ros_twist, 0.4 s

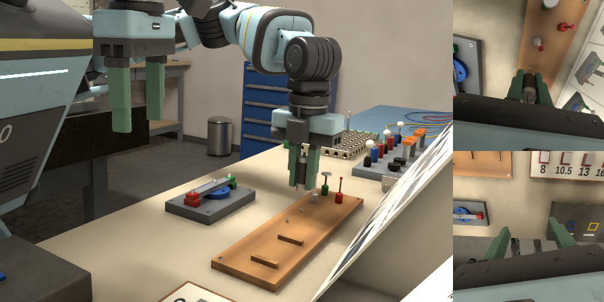R 440 -131 212, 0 0 -100, 0 -100 0, 70. L 616 118 72, 0 0 -100, 96 -29 0, 19. Camera 696 -588 310, -29 92 -26, 95 31 4

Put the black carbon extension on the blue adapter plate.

right_twist: {linear: {x: 0.000, y: 0.000, z: 0.000}, angular: {x: 0.00, y: 0.00, z: 0.00}}
right_gripper: {position: 0.070}
left_twist: {linear: {x: -0.093, y: 0.004, z: 0.022}, angular: {x: 0.00, y: 0.00, z: 0.00}}
left_gripper: {position: 0.000}
